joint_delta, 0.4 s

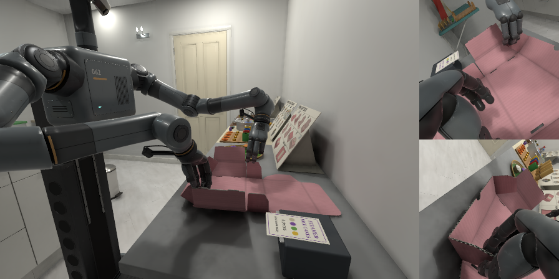R joints 25 58 -45 124 64 -58 -37, 478 -115 69, 25 -9 -96, 2 100 -9, 3, tips 17 35 124, 24 54 124, 6 54 124, -13 50 120. L joints 52 26 -27 62 81 -91 -60, 630 110 105, -13 0 -99, 2 100 -1, 55, tips 17 -11 123, 27 -83 125, 6 -83 125, -13 -40 67. Torso joints 738. Base. Camera 638 -622 362, -23 94 -25, 97 23 -2

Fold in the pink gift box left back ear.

R547483514512547451542517t500493500i501511500m500510500r498514501 L498512505477503494470491t500498500i500504500m500504500r500499500 B500500500
